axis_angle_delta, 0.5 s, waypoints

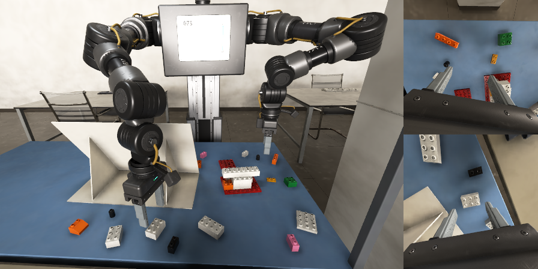R 621 -155 70, 0 0 -100, 93 -36 0, 62. L 338 231 106, 1 0 -100, 96 -29 1, 78. Base. Camera 996 -26 436, -92 1 -38, 2 100 -2

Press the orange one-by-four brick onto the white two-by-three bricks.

right position: 0.0 0.0 0.0
left position: -5.2 6.6 -1.8; rotation: 0.01 0.01 -1.00 11.2
base: 0.0 0.0 0.0
